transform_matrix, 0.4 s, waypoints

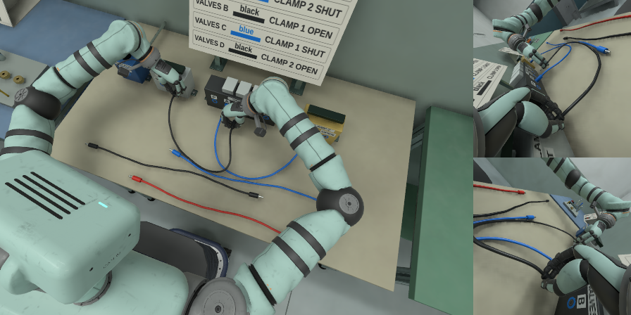R 565 -87 45, -1 0 -100, 1 100 0, 8, tips 11 29 104, 20 50 105, 5 50 105. L 618 134 46, -1 0 -100, -2 100 0, 7, tips 15 -29 104, 22 -49 105, 5 -49 106. Base. Camera 228 -218 687, 35 12 -93, 33 -94 0
right matrix: -1.000 0.010 -0.011 0.565 0.010 1.000 0.004 -0.087 0.011 0.004 -1.000 0.045; gripper: 0.008; thumb: 0.011 0.029 0.104; index: 0.020 0.050 0.105; middle: 0.005 0.050 0.105
left matrix: -1.000 -0.021 -0.012 0.618 -0.021 1.000 -0.004 0.134 0.013 -0.003 -1.000 0.046; gripper: 0.007; thumb: 0.015 -0.029 0.104; index: 0.022 -0.049 0.105; middle: 0.005 -0.049 0.106
base: 0.000 0.000 0.000

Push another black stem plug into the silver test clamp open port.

right matrix: -1.000 0.010 -0.013 0.567 0.010 1.000 0.003 -0.086 0.013 0.003 -1.000 0.044; gripper: 0.000; thumb: 0.014 0.051 0.095; index: 0.018 0.041 0.102; middle: 0.005 0.037 0.099
left matrix: -1.000 -0.014 -0.014 0.619 -0.014 1.000 -0.004 0.135 0.014 -0.003 -1.000 0.045; gripper: 0.009; thumb: 0.015 -0.028 0.105; index: 0.023 -0.050 0.105; middle: 0.005 -0.051 0.106
